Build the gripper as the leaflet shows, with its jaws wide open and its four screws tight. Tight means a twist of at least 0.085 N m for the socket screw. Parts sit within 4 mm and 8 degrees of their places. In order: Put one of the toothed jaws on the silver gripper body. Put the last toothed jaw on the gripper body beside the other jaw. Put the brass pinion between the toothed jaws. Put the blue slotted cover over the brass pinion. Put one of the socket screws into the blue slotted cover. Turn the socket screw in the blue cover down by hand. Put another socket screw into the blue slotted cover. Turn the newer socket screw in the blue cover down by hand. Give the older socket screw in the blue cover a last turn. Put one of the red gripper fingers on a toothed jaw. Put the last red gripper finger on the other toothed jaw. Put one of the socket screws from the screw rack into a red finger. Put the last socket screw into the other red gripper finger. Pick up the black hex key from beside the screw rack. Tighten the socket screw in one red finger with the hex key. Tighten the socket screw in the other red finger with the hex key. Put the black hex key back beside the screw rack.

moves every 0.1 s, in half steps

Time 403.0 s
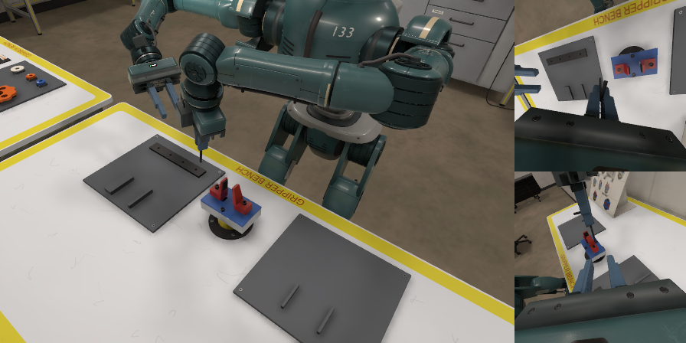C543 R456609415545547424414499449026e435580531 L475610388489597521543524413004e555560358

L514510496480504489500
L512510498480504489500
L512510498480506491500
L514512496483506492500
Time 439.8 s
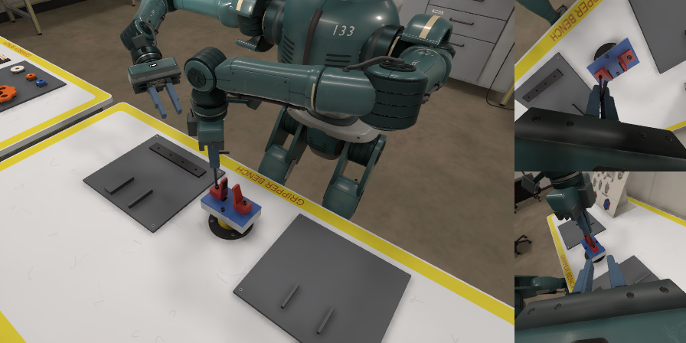C543 R456609415545547424414499449026e435579531 L481621386501600500505499400004e552562359

L500500500500562500500
L500500500500568500500
L500500500500554500500
L500500500500526500500
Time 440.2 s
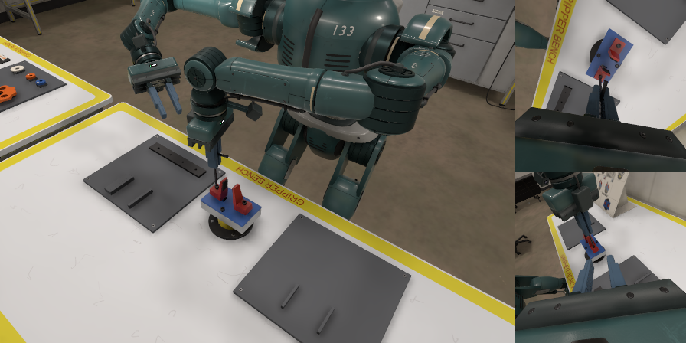C543 R456609415545547424414499449026e435579531 L481621386501600499461499408004e551564359

hold
hold
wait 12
L500502500
L500504500
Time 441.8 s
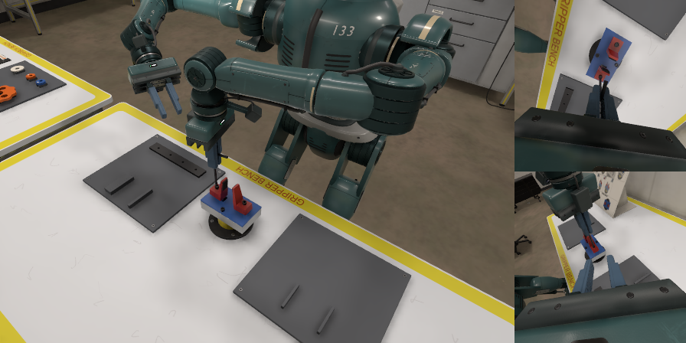C543 R456609415545547424414499449026e435579531 L481621387501600499459499409004e551564359

L500506500
L500506500
L500506500
L502506500
